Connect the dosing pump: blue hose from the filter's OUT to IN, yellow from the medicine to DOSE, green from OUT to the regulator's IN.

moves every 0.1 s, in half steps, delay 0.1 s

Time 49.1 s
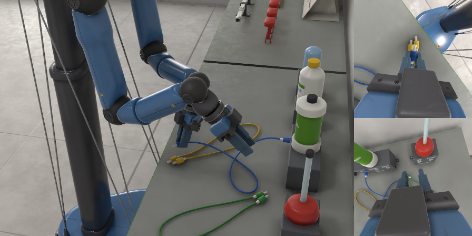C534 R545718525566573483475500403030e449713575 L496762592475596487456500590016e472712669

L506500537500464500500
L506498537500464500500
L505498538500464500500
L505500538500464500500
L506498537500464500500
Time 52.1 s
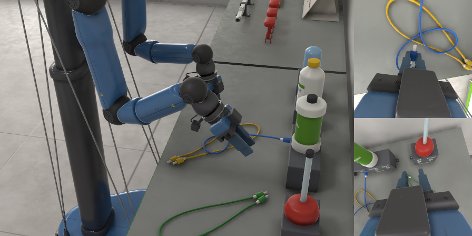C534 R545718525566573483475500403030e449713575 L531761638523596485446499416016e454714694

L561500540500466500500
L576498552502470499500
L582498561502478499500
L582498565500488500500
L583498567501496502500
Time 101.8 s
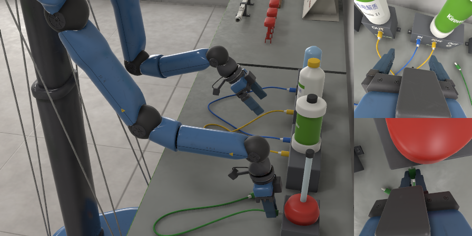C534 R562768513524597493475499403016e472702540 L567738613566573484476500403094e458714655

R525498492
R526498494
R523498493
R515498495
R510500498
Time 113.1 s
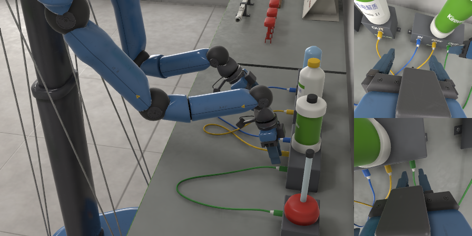C534 R572756564527596493475500403030e476700559 L568738613566573484476500403094e458714655

R428454516499500503540
R433458517500500500540
R446466512500500500528
R462476509
R480488505
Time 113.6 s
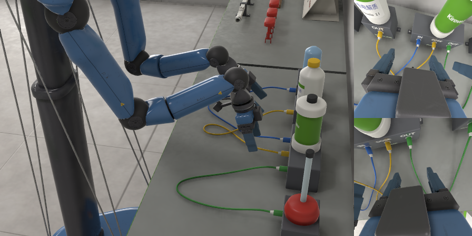C534 R554743568527596493475500403078e462707559 L568738613566573484476500403094e458714655

hold
hold
R500500500
hold
hold
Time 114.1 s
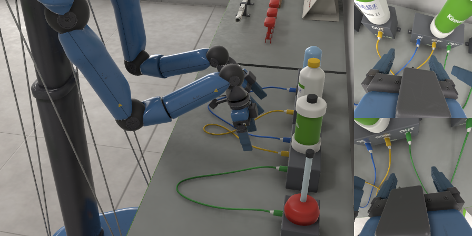C534 R552742569527596493475500403094e460708559 L568738613566573484476500403094e458714655

hold
hold
hold
hold
hold
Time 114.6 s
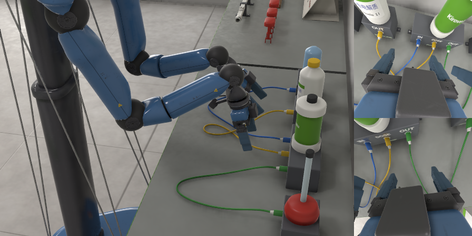C534 R551742569527596493475500403094e460708559 L568738613566573484476500403094e458714655

hold
hold
hold
hold
hold
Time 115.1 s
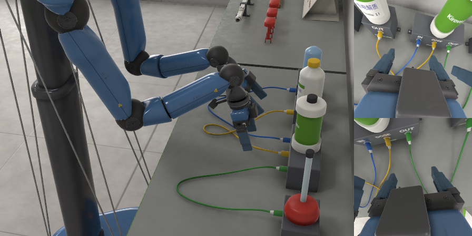C534 R551742569527596493475500403094e460708559 L568738613566573484476500403094e458714655

done
